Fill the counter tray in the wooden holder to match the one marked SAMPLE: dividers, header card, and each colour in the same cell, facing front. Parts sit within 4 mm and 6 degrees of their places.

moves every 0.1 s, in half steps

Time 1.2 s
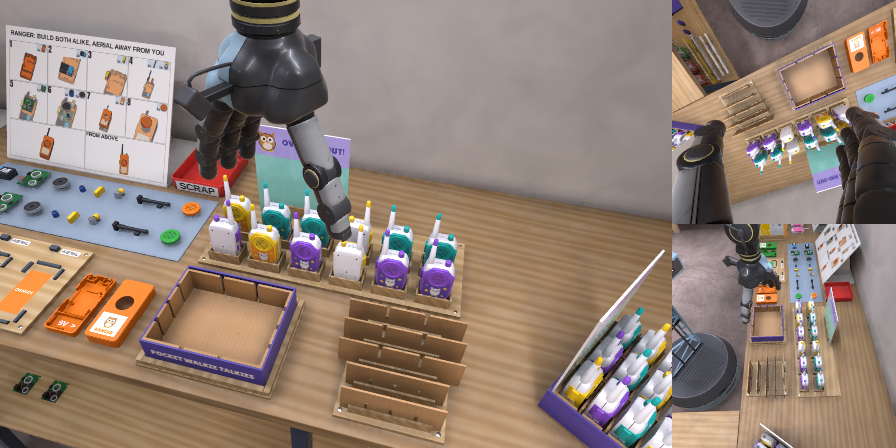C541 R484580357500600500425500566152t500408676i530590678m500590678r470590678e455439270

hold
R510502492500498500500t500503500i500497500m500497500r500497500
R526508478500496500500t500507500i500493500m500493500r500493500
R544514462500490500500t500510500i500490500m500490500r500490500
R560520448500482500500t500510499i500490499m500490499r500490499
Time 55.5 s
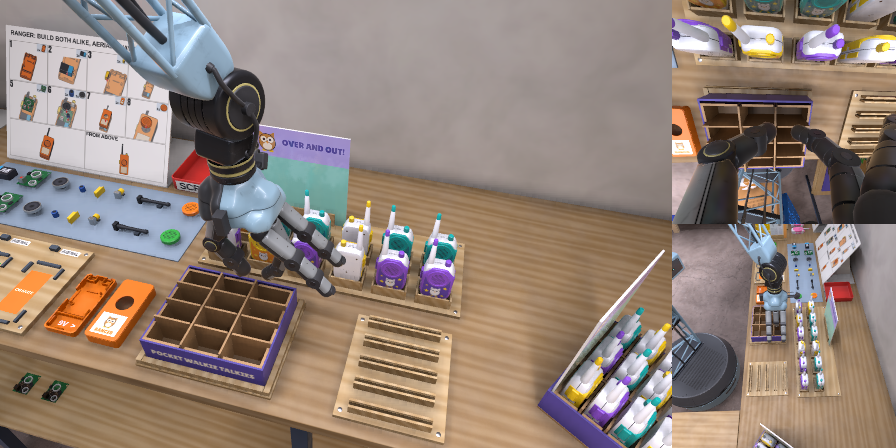C541 R472632375507600497597492475018t500478676i530625657m500520677r470624657e426470321

R545450576500498496500
R545450576
R543458576502500498500
R547472576502498496500
R536496560
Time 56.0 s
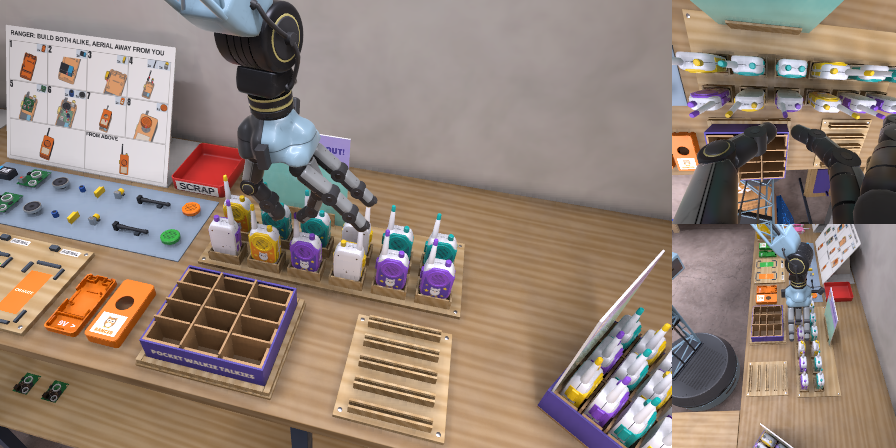C541 R485621395510599497597489477018t500478676i530625657m500520677r470624657e428475325

R516522530
R504530506
R500518498
R500506500
hold
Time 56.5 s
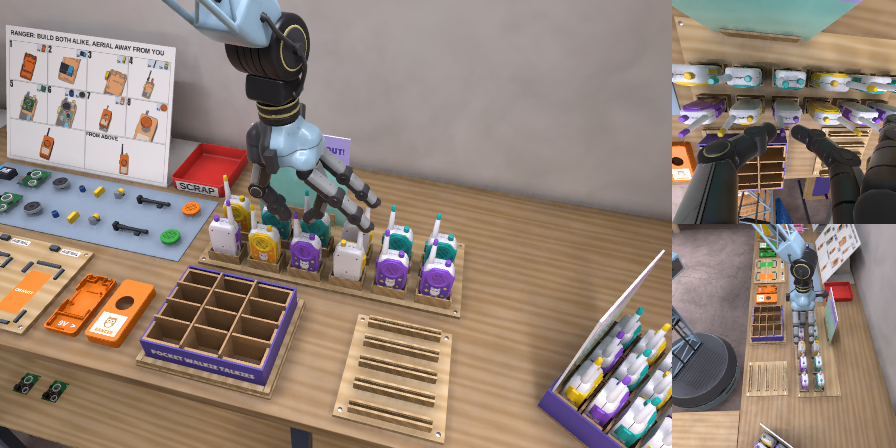C541 R486626397510599497597489477018t500478676i530625657m500520677r470624657e430480328

R500500498
hold
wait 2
R498500500t500503500m500498500
Rt500505500m500496500
R498502498
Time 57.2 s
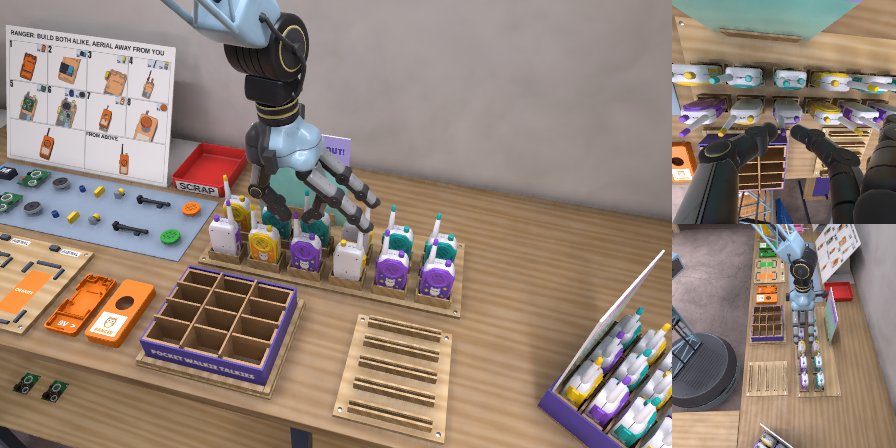C541 R486626397510599497597489477015t500480676i530625657m500518678r470624657e430479328

Rt500505500m500496500
Rt500505500m500496500
R500498500
R500496500t500505500m500496500
R500492500t500505498m500493497r500500501
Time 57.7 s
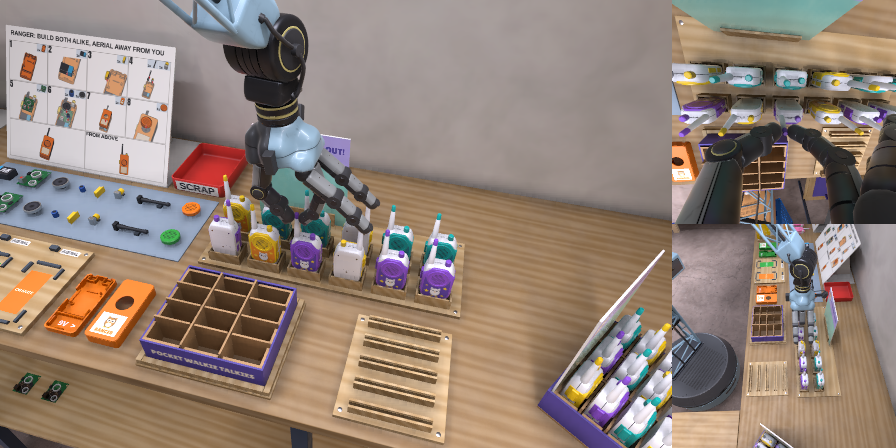C541 R485626397510599497597489477006t500485676i530625657m500514678r470624657e429479328

R500474500t500515493i500496503m500477489r500495504
R500450498t500524487i500493506m500463478r500493506
R496426490t500526485i500493506m500460475r500490508
R488414480i500492506m500460475r500494505
R472424460i500492506r500496503
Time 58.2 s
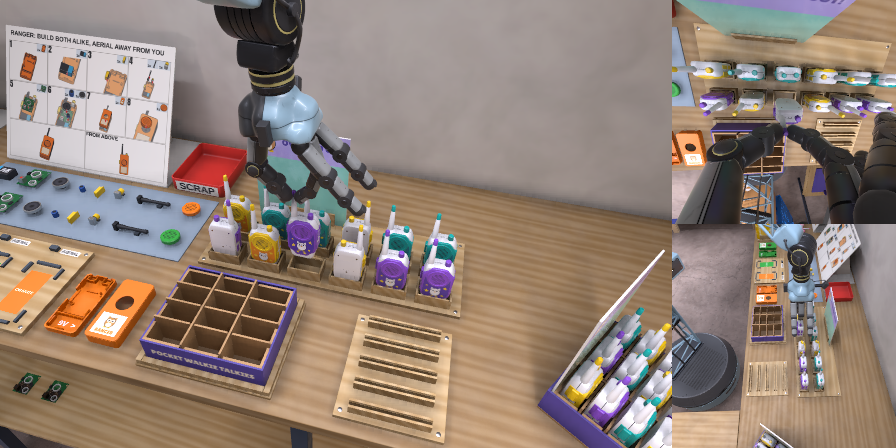C541 R484611395510599498597489476001t500488675i530617664m500512677r470611668e427470321

R458444438i500492506r500498501
R445468424i500492505r500498502
R441488418i500492505r500498501
R441498416r500497502
R441498416i500494504r500499501
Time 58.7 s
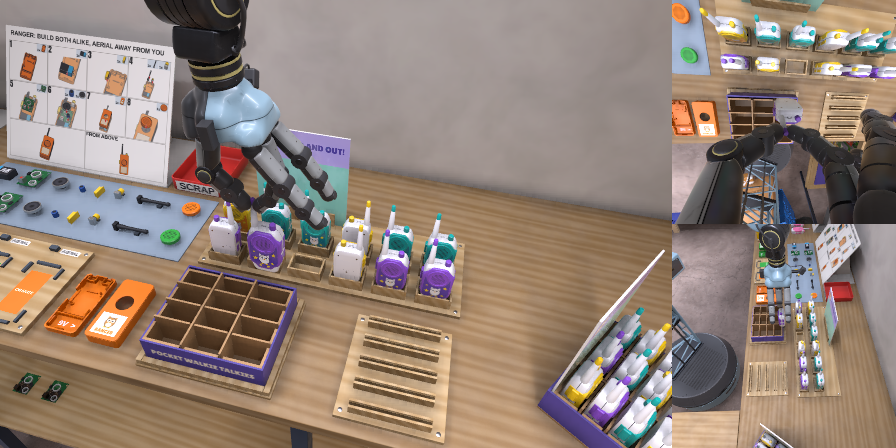C541 R470603376511599498597489477001t500488674i530605672m500512677r470606672e418455305

R441498416
R441500416
R441506418t500525487i500500499r500501499
R447514424
R464522448i500500499r500499500
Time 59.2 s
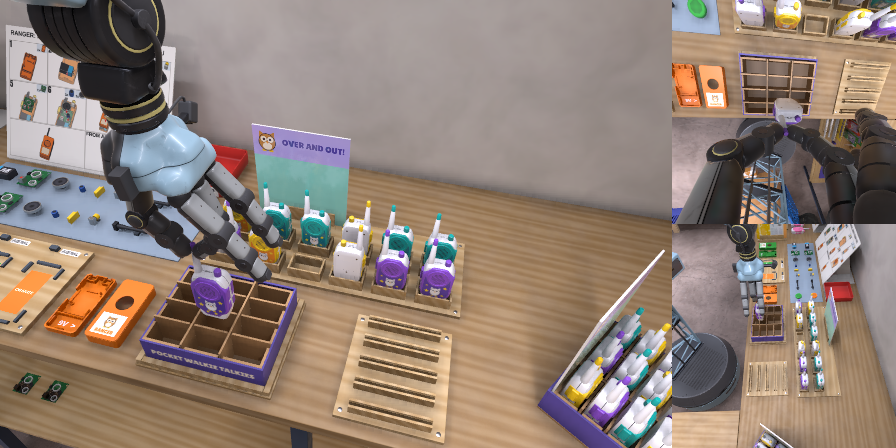C541 R454604354511599498597489477001t500488675i530601674m500512677r470607671e412445291

R482528474i500496502r500497502
R494522492i500494503r500495503
R498510498
R500502498t500523488i500496501m500463478r500498501
Rt500518492i500496502m500470484r500497502
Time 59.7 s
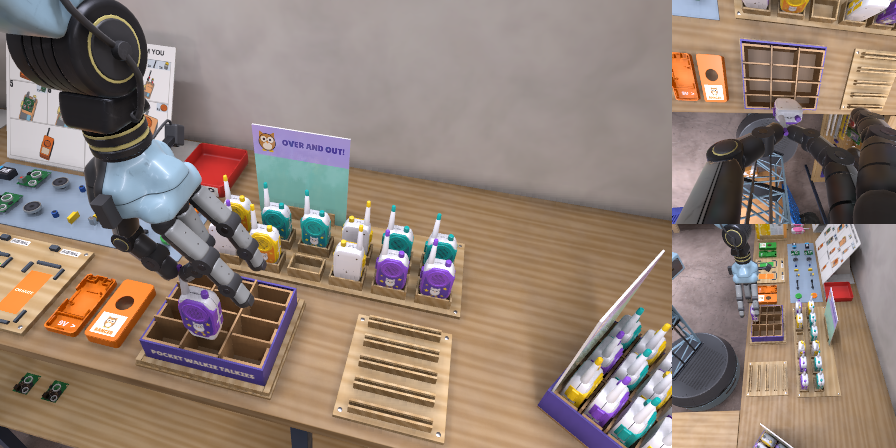C541 R452609350511599498597489476001t500488675i530595676m500512677r470603673e411446292

Rt500512494i500494502m500477489r500495502
R500500500t500510496i500497501m500481492r500497501
Ri500499500
Ri500503499m500481491r500498500
hold
Ri500503499r500496501
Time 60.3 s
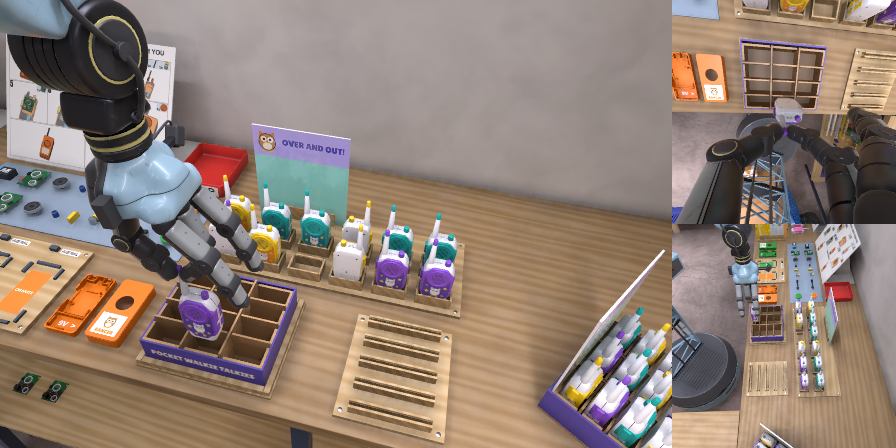C541 R452609350510599497597489477002t500487675i530593677m500512677r470596675e411446293

R500500500
R498502500498502498500
R494506500498502496500
R494510500
R498512500
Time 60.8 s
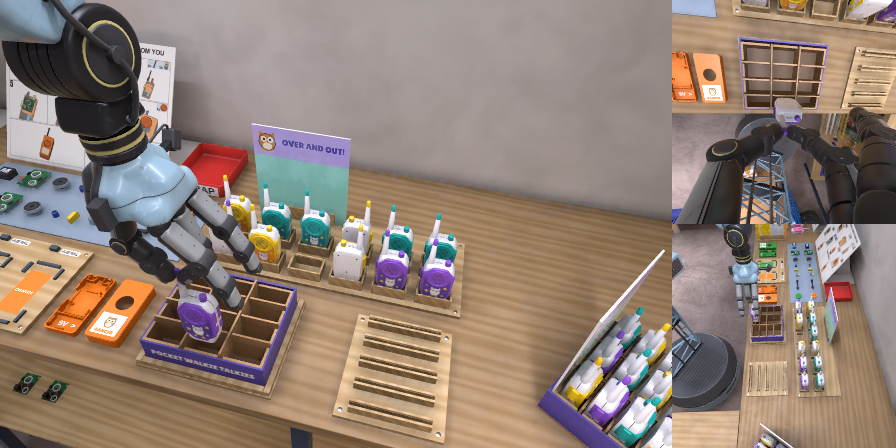C541 R451610350512599496596487476002t500487675i530594677m500512677r470594676e409447294

R502514500
R500518500
R498524500
R500530500
R502534500
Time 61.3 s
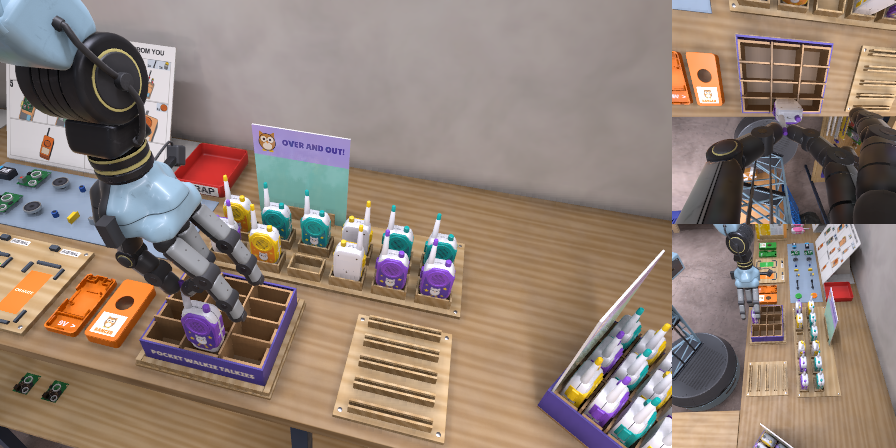C541 R451617350512599496596487476002t500487675i530594677m500512677r470594676e409451299

R500534500
R500532500
R500528498t500513494m500479490
R500522498
R500516500
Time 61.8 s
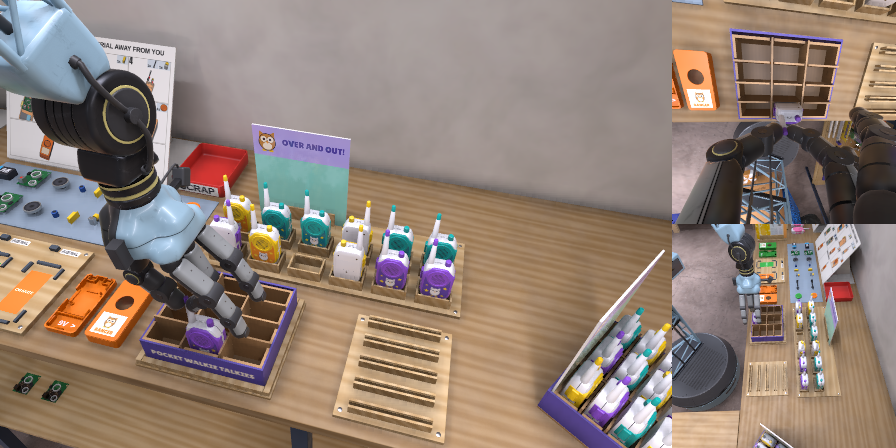C541 R451625350512599496596487476002t500487675i530594677m500512677r470594676e410455305

R500508500
R500502500
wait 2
Rt500506497m500489495
Rt500499500m500499500
Rm500501500
hold
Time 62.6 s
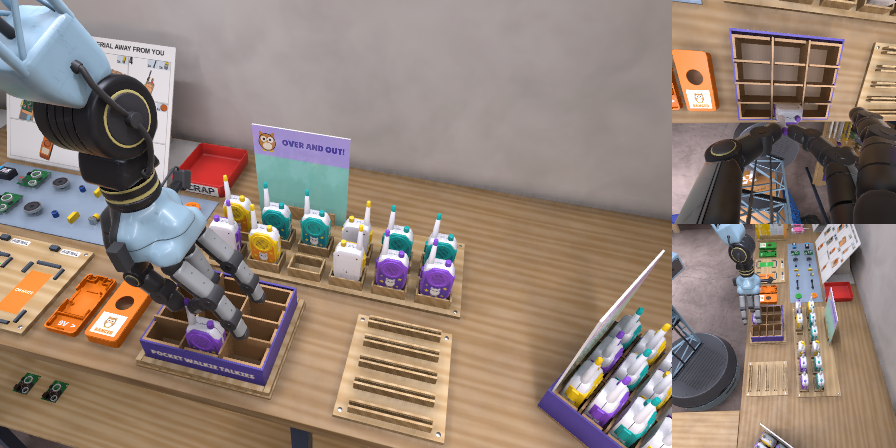C541 R451626350512599496596487476005t500485675i530594677m500514678r470594676e410456306

Rt500499500m500501500
Rt500498500i500502499r500502499
Rt500494500i500504498m500505500r500504498
Rt500493500i500516492m500506500r500517491
Rt500495500i500517491m500504500r500520489
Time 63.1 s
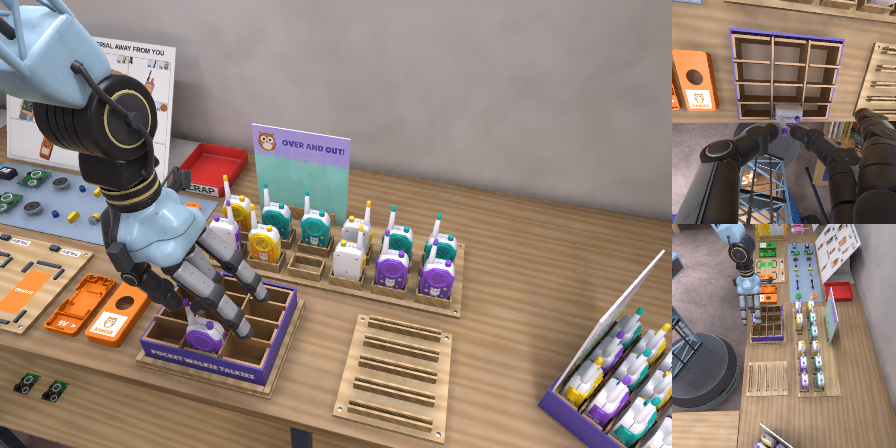C541 R451626350512599496596487476016t500480675i530604672m500519678r470604671e410456306

Ri500516490r500516490
R502488500i500513490r500514490
R502466504i500512490r500510492
R508456524i500509492r500508494
R518464560
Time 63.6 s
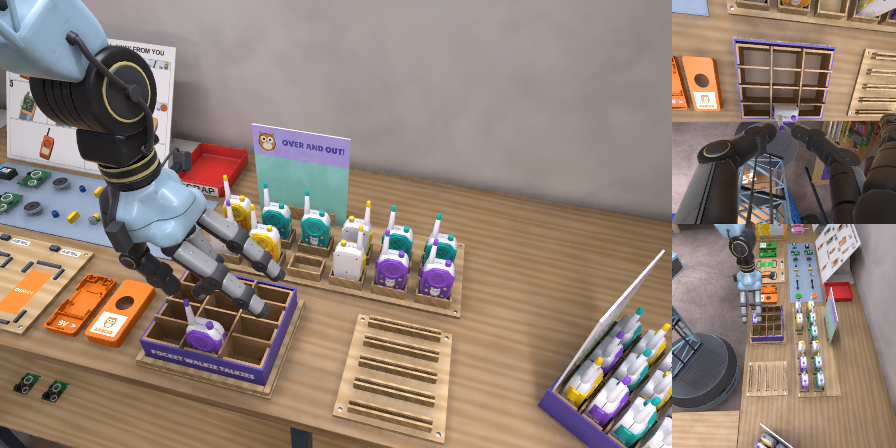C541 R452619354512599497596487476018t500479675i530622658m500520678r470624658e410453302

R527480588i500503498
R529492596500500502500
R531496596
R531498598
R531500598
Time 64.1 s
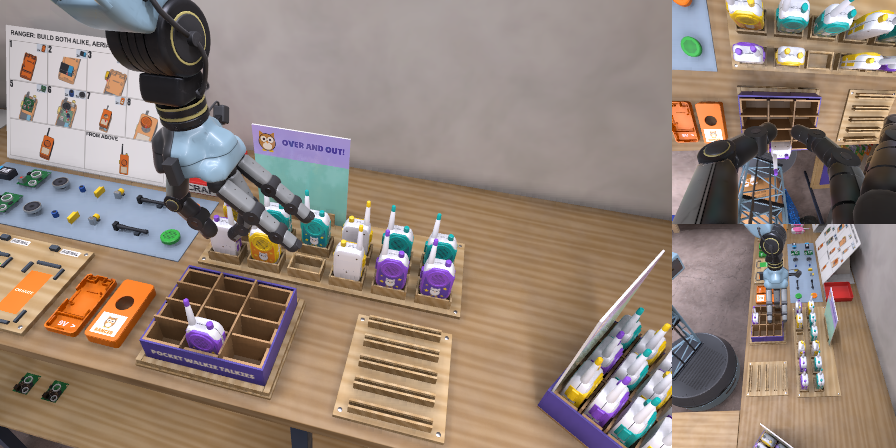C541 R460617380511599496596488476018t500479675i530625657m500520678r470624657e413462313

R529502596502498502500
R529508592
R529522588
R520534566
R508538530
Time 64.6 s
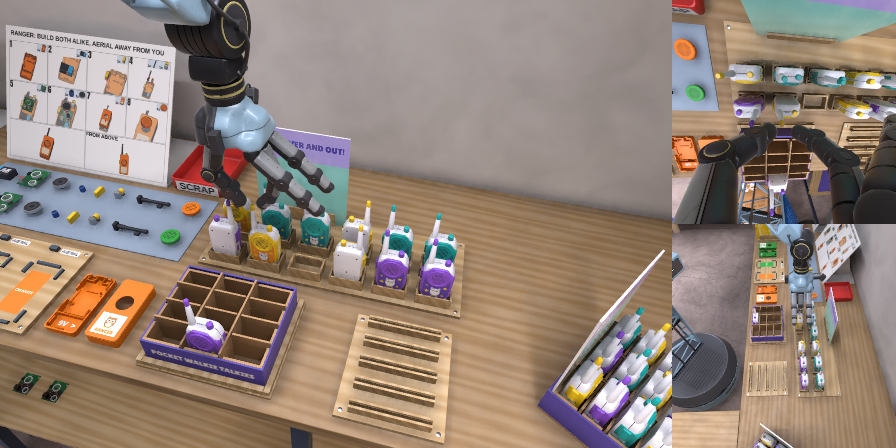C541 R467623402510599496597489477018t500479675i530625657m500520678r470624657e419476326

R502530506
R500516498r500500499
R500508498
Rr500501499
hold
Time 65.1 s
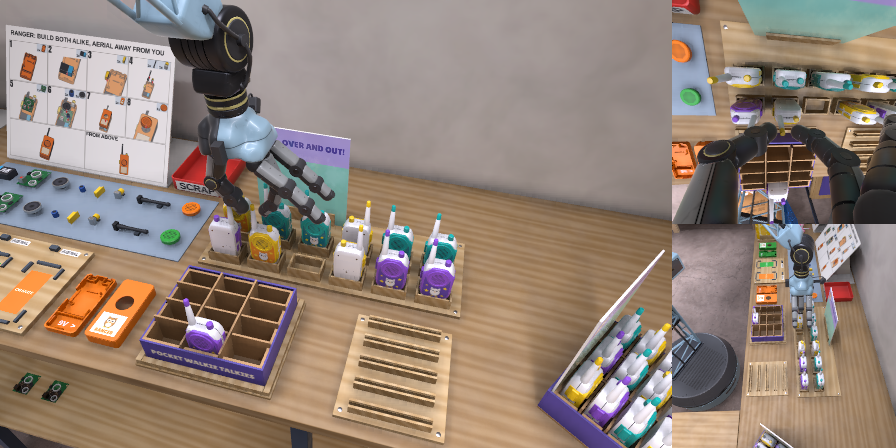C541 R467626402510599497597489476018t500479675i530625657m500520678r470625656e419479328

hold
hold
R498500500t500503500m500497500
R498500500502498500500t500504500m500496500
Rm500496500
Rt500504500m500496500
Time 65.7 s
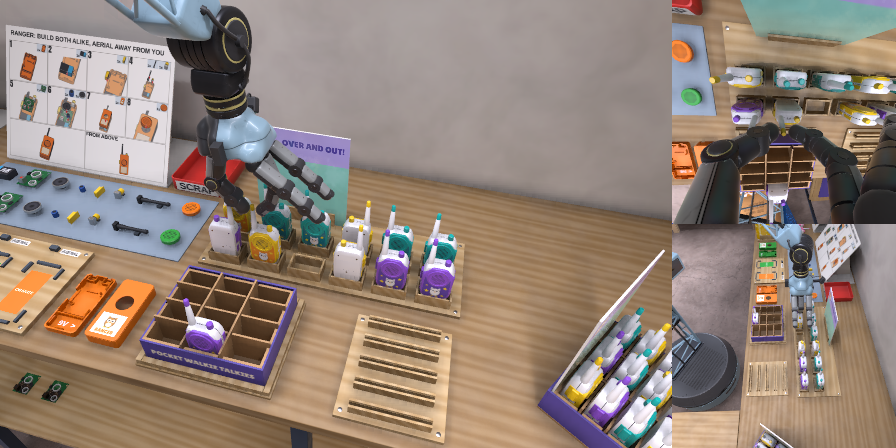C541 R467626402510599498597489477011t500482675i530625657m500516678r470625657e419479328

R500500500t500504500m500496500
Rt500504500m500496500
R500498500t500504500m500495500
R500492500t500504498i500499501m500492497r500499501
R500474500t500514493i500496504m500477488r500494505
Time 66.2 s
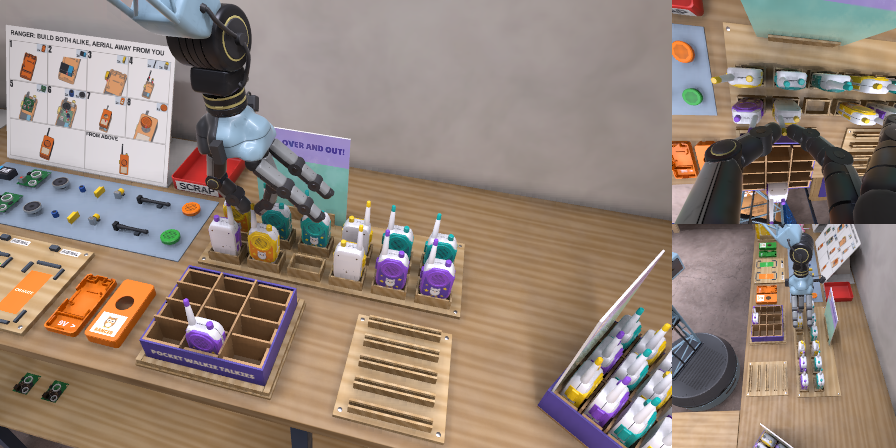C541 R467625402510599498597489477004t500485676i530624657m500512678r470624657e419478327

R498450498t500524487i500493506m500463477r500493506
R494426490t500526486i500491507m500461475r500493506e486460468
R488412480t500526486i500491507m500461475r500492506e480450456
R474422460i500494505r500492506
R458444438t500525487i500497502r500492506
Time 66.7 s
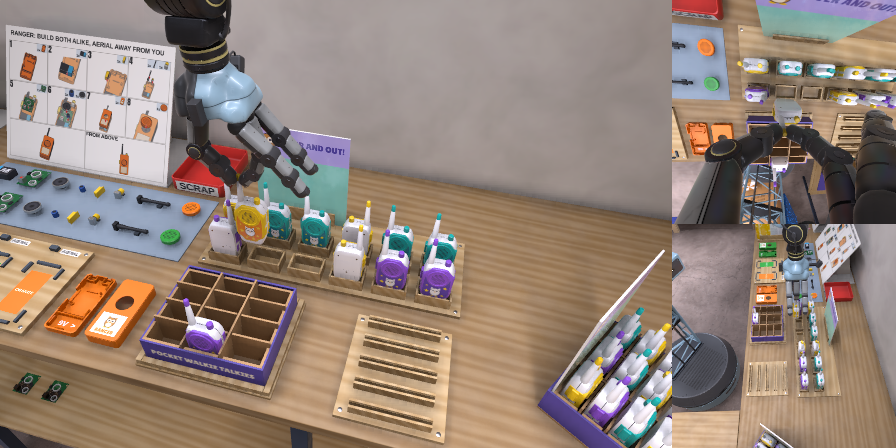C541 R462606396510599499597490477001t500487674i530610669m500511677r470613667e415466317

R445470424498502500500r500492505
R439488418i500498501r500492505
R439498418i500497502r500494504
R441498416i500496502r500493504
R441498414i500496502r500496502
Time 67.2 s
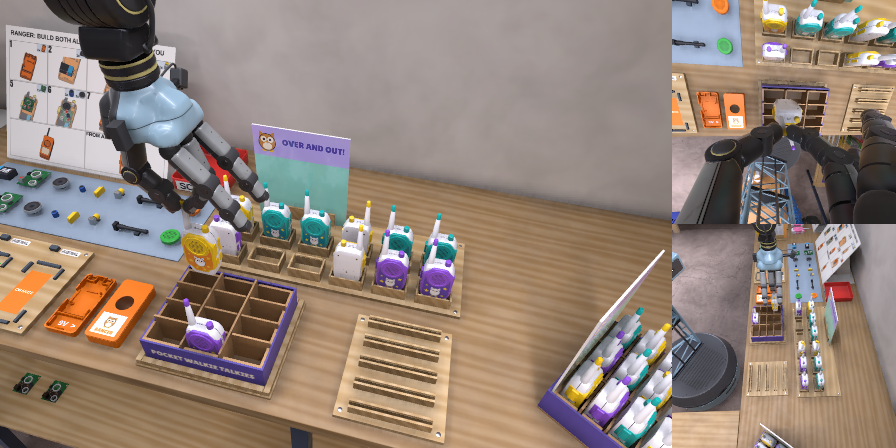C541 R446603374510599499597489476001t500487674i530605672m500511677r470602674e407453301

R445498414
R455504412i500496502r500498501
R467512416
R482524442i500496502r500497501
R494530474
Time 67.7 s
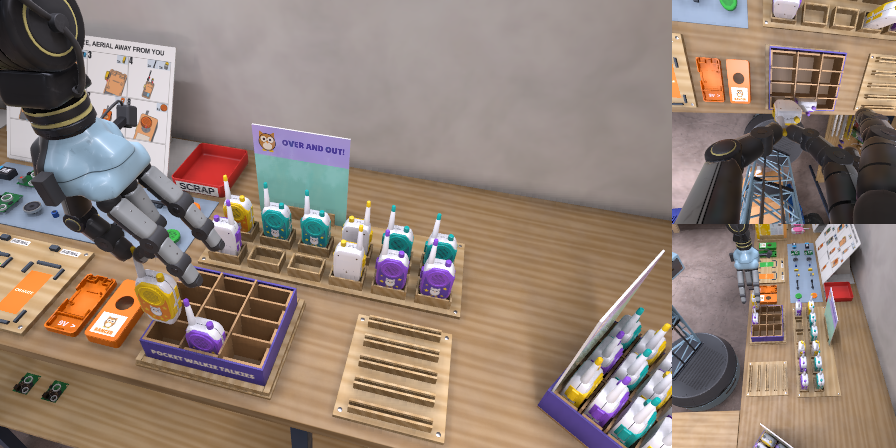C541 R437606354511599498597489476001t500487674i530600674m500511677r470598675e403446289

R498524494i500497501
R500512498i500497501r500497501
hold
Ri500497501
R500500502
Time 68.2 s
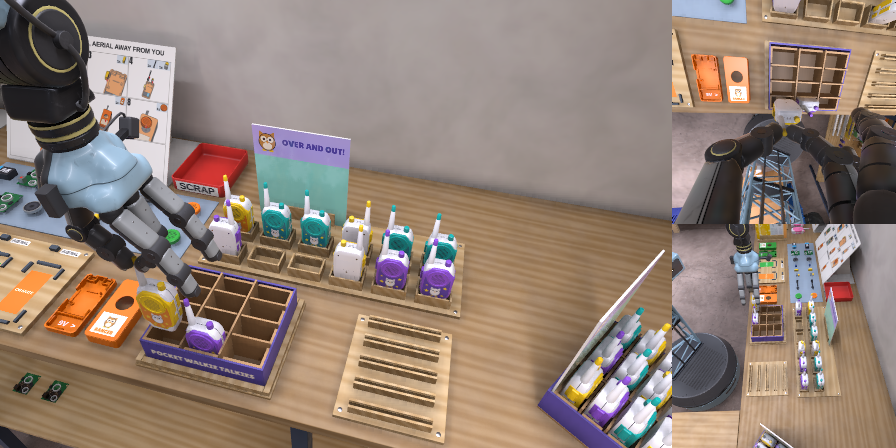C541 R437609354510599498597489476001t500487674i530595676m500511677r470595676e403447292

hold
hold
R500502500498500498500
R498506500498500496500
R498510500
R500512498
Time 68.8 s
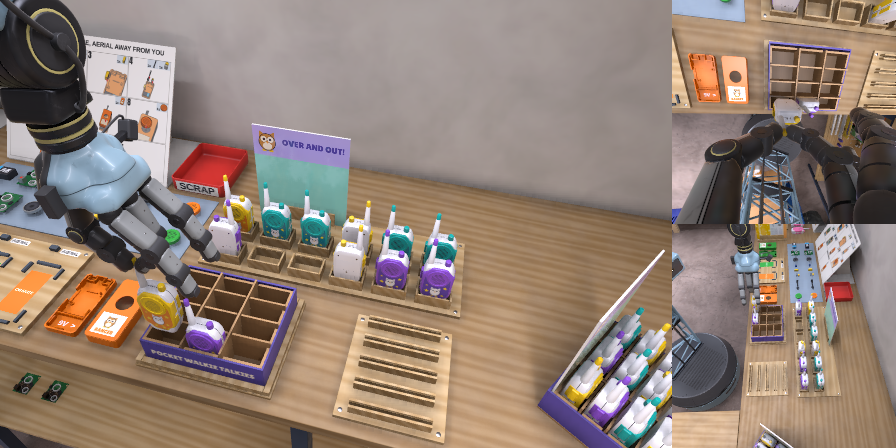C541 R436610354512599497596487477001t500487674i530595676m500511677r470595676e401448293

R502514498
R500518500
R498524500
R500530500
R502534498
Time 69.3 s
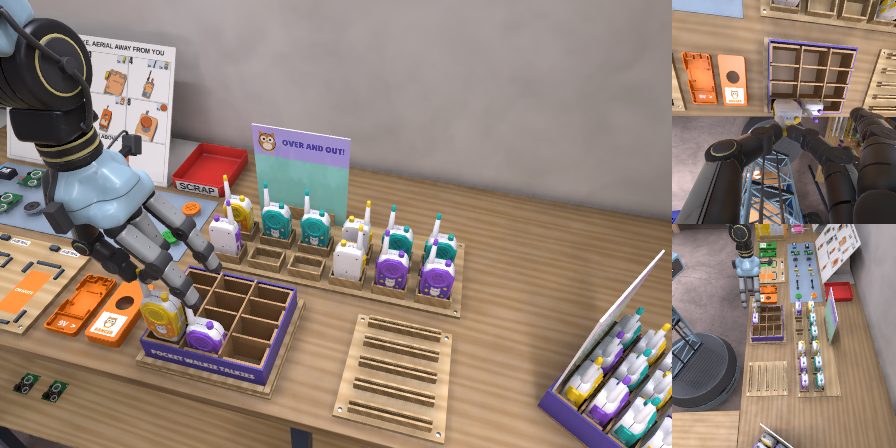C541 R436616354512599497596487477001t500487674i530595676m500511677r470595676e401451298

R500534500
R498532500
R500528498
R500522500
R500516500
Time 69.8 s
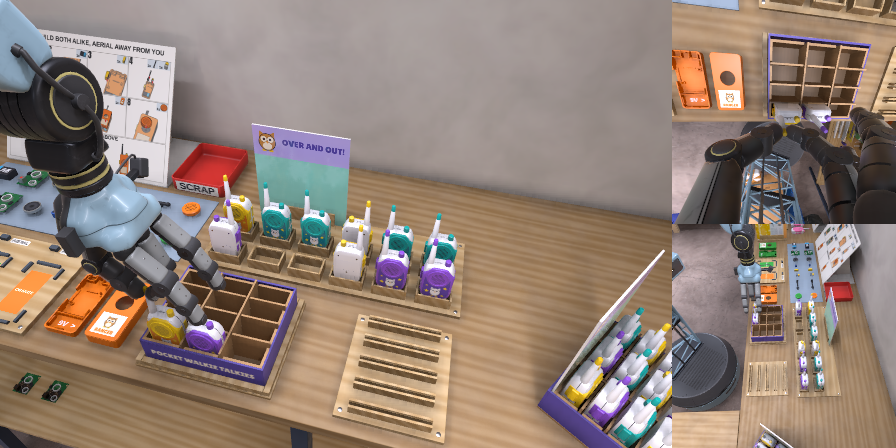C541 R436625354512599497596487477001t500487674i530595676m500511677r470595676e401456304

R500508500
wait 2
Rt500519491m500469483
Rt500507497m500489495
Rt500499500m500500501
Rm500501500
Rt500499500
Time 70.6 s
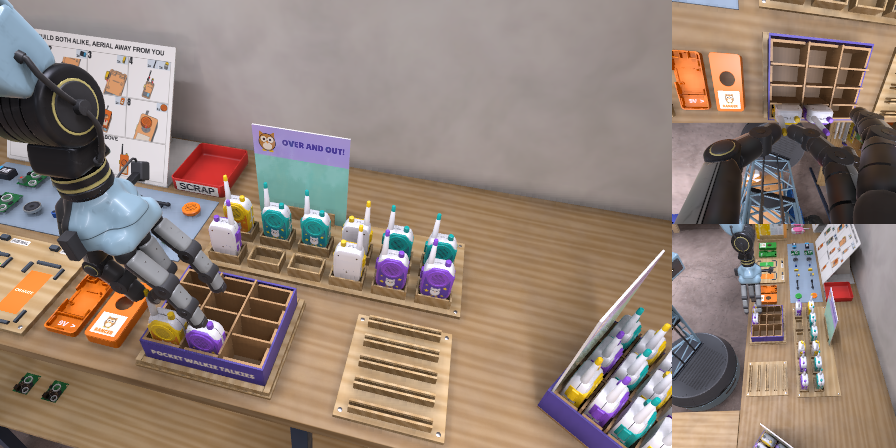C541 R436626354512599497596487476006t500485675i530595676m500514678r470595676e401457304

Rm500500499
Rt500497499m500502499
Rt500496499m500504499
Rt500495500
Rt500498500m500502500
R500496500t500499501i500510495m500502501r500510495
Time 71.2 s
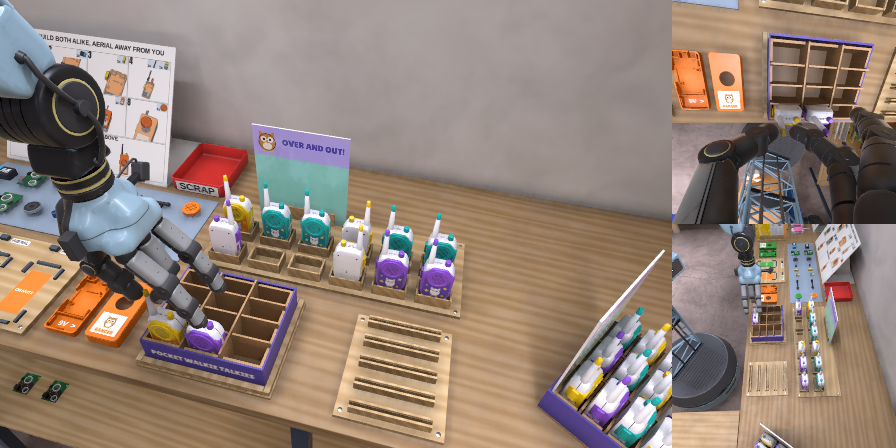C541 R436626354512599497596487476013t500481674i530595676m500517677r470595676e401457305

R502478502t500499501i500519489r500519489
R510458508i500520488r500520488
R532458534t500499501i500519488m500501501r500518488
R554472562t500499501i500513491r500511492
R569488578i500508494m500501500r500508494
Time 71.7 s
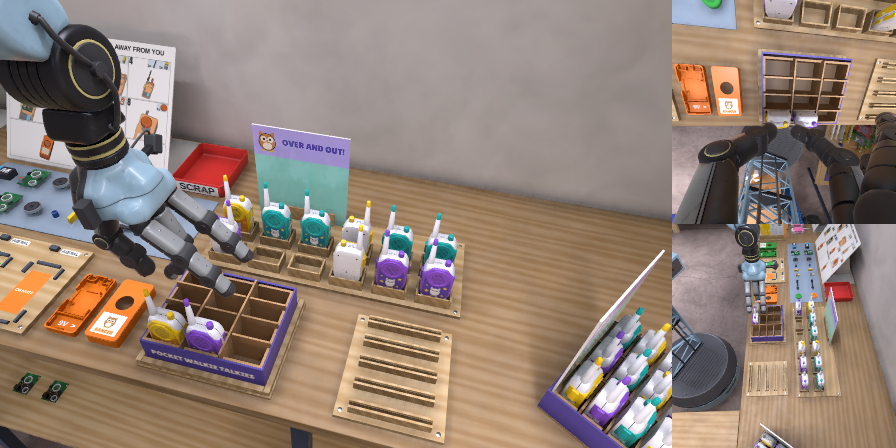C541 R443618361512599497596487476017t500479676i530621660m500519678r470620661e404455303

R571496577500500502500t500499500i500503497r500505496
R571498575i500501499
R573500577i500502498
R571500579
R569500578
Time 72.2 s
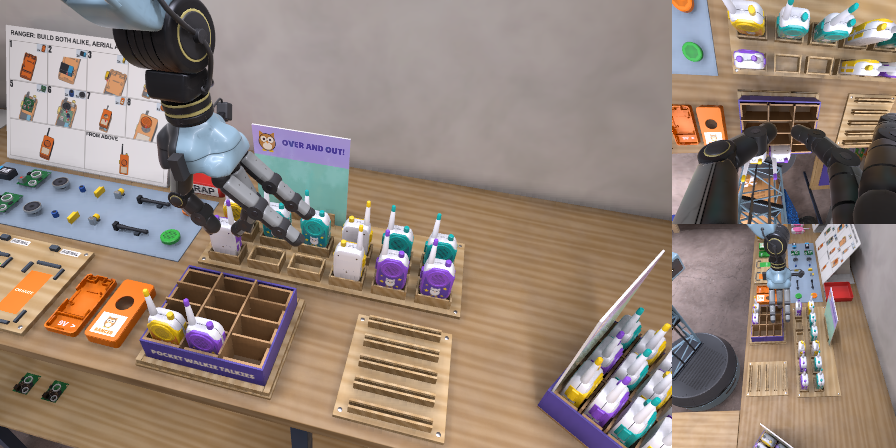C541 R462617383511599496596488476018t500478676i530622659m500520678r470625657e415464315

R569500576
R571500577
R571500577502500502500
R571502575
R567514572
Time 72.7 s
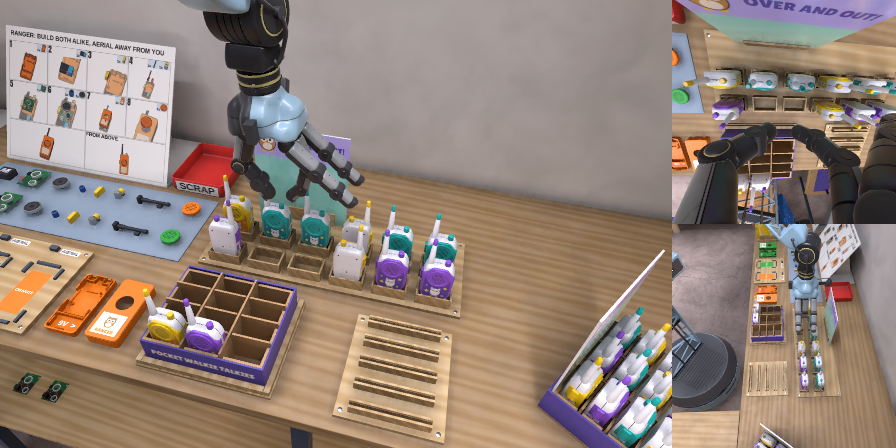C541 R481617404510599496597489476018t500478676i530623659m500520678r470625657e428478327

R556526566
R534538542
R514538514
R500526500
hold
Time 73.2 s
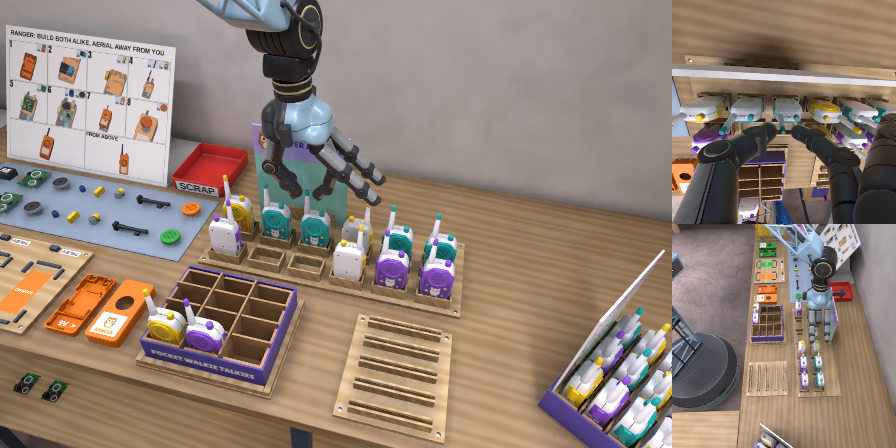C541 R489626413510599496597490476018t500478676i530623659m500520678r470625657e434490334

R500502500
R500500498
hold
hold
Rt500501500i500502498m500499500
R500500500502498500500t500505500m500496500
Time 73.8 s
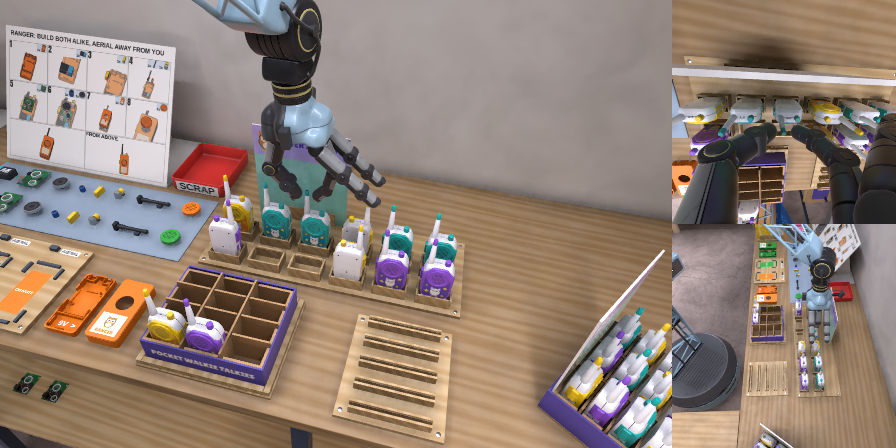C541 R489626413510599497597489476018t500478676i530623659m500519678r470625657e434490334

hold
Rt500505500m500495500
Rt500505500m500495500
Rt500505500m500495500
Rt500505500m500495500
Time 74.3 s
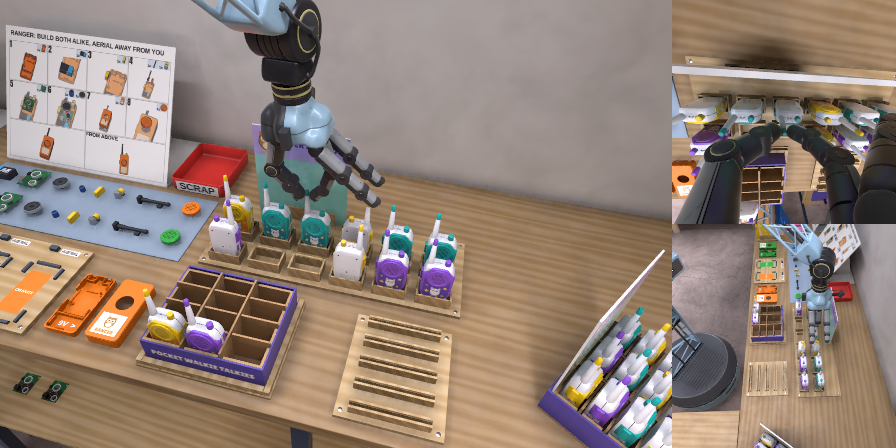C541 R489626413510599498597490477006t500484676i530622659m500514678r470625657e434489334

R500494498t500505498i500502498m500492497
R500474498t500515492i500499501m500476487r500496503
R500450498t500524486i500495504m500462476r500493506
R498424490t500526485i500492506m500460474r500492506
R492412478t500526486i500491507m500460475r500492506
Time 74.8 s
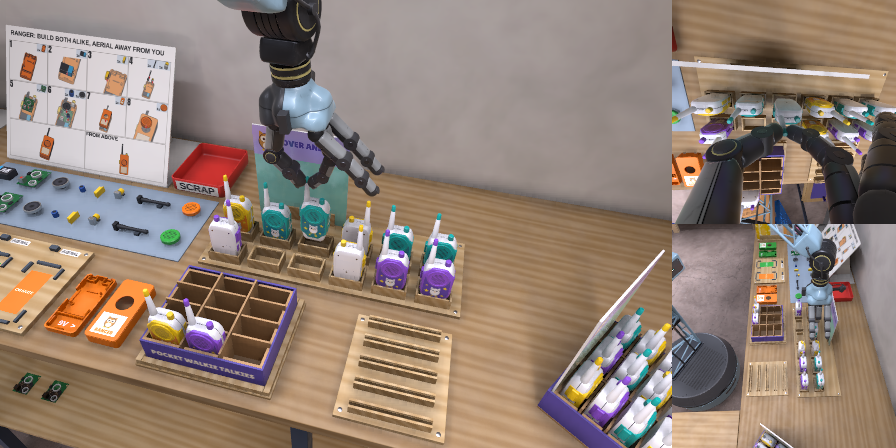C541 R489616412510599498597490477001t500487675i530617664m500512677r470618662e433483330

R484422452i500492506r500492506
R475444426i500492505r500492505
R471470410t500523488i500496503m500462477r500492505
R469488404t500524487i500496502m500461476r500492505
R467498402t500525487i500496502m500459475r500492505
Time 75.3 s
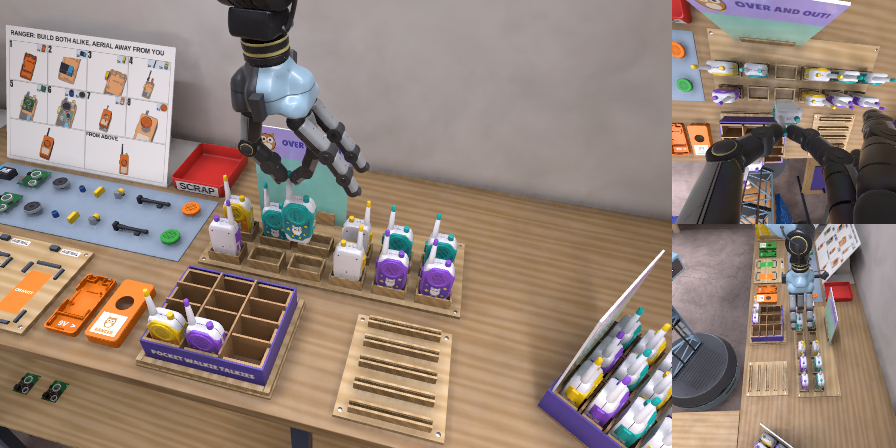C541 R482604393510599499597490477001t500487675i530608670m500512677r470606670e427464315

R467498402498502500500i500498501r500492505
R465498402t500523488i500495502m500462477r500493504
R467498402t500524487i500495502m500461476r500496502
R467500402t500525487m500459475
R467500402i500494503r500499500
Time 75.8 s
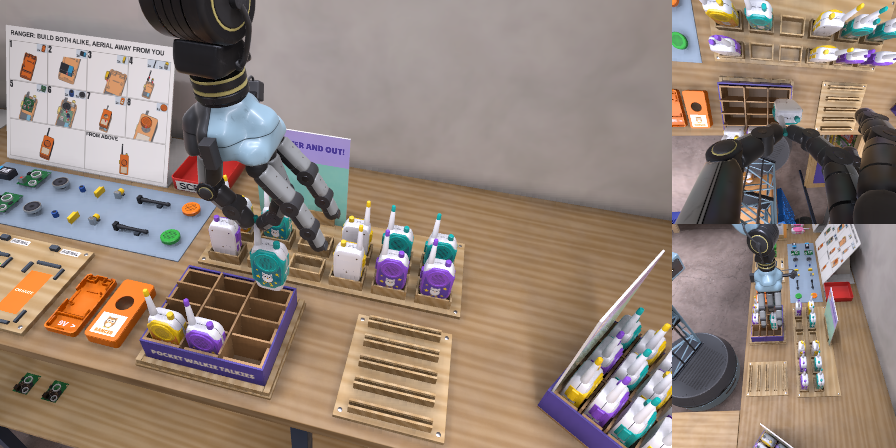C541 R473603366510599499597490476001t500487675i530600674m500512677r470597676e422451300

R467506404t500523488i500494503m500462477r500498500
R471512412t500521490m500466480r500498501
R482522440t500518491i500497501m500469483r500497501
R490528468t500519491
R496522488t500518491
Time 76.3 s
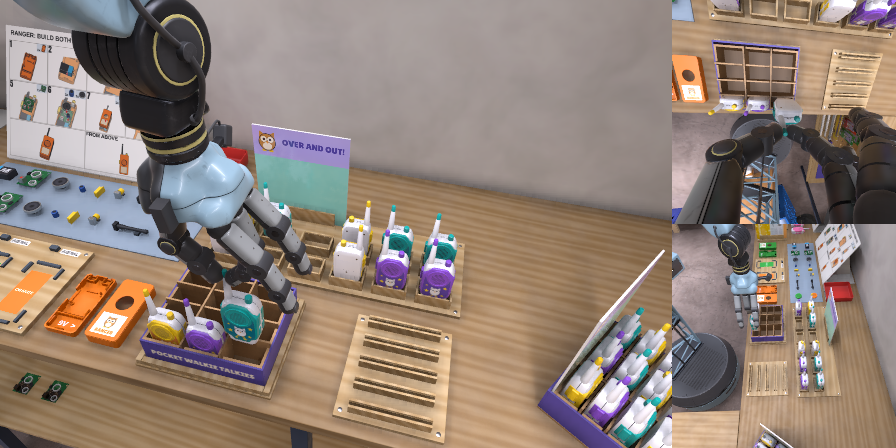C541 R467608347510599498597489476001t500487675i530593677m500512677r470594677e421445291

R498510498t500513495i500498501m500477489r500497501
Rt500511496i500499500m500480491r500499500
R500502500498500500500
Ri500501499r500502499
hold
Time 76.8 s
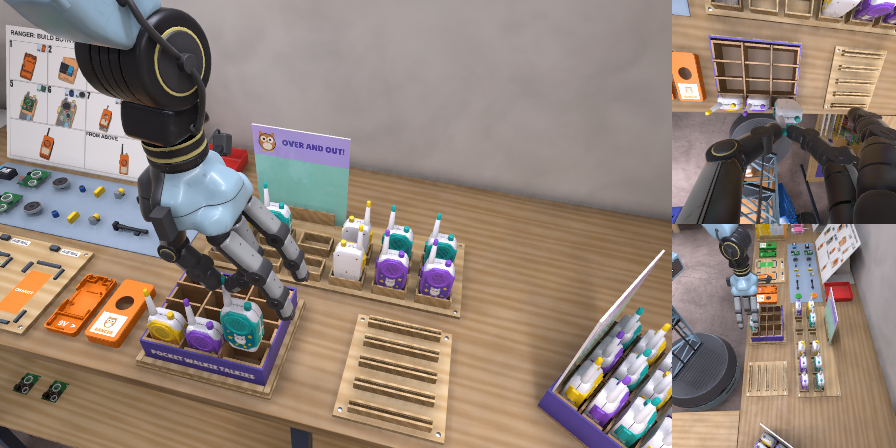C541 R467609346510599497597489476002t500486675i530592677m500512678r470592677e420446293

hold
R498502502498500500500
R496506504496500498500e482508514
R496510502
R498512500
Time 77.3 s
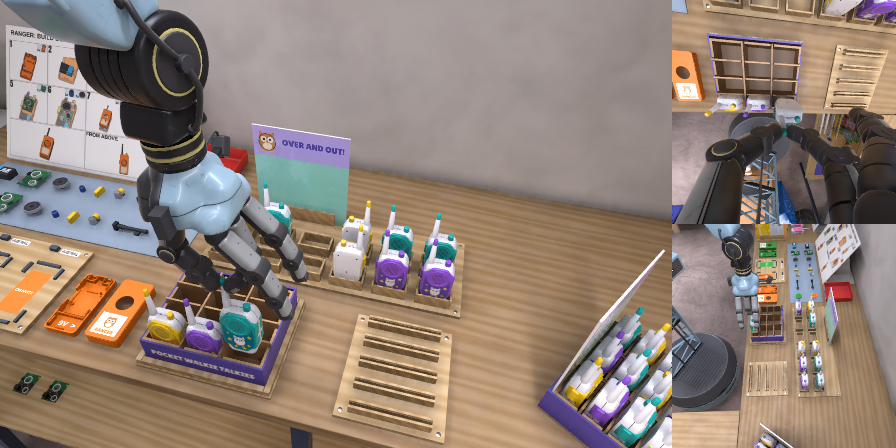C541 R466611347511599495597488477002t500486675i530593676m500512678r470593676e418448295

R502514500
R502518500
R498524500
R500530498
R500532500
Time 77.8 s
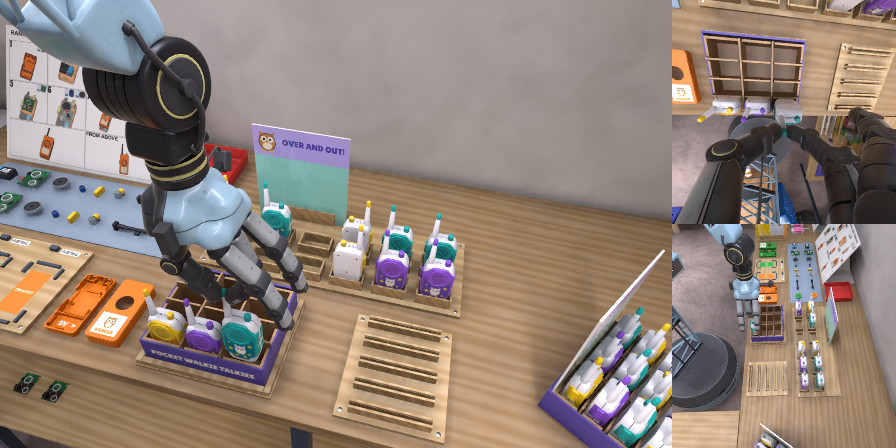C541 R466616347511599495596488477002t500486675i530593676m500512678r470593676e419451300

R500534500
R500532500
R500530498
R500522498
R500516500
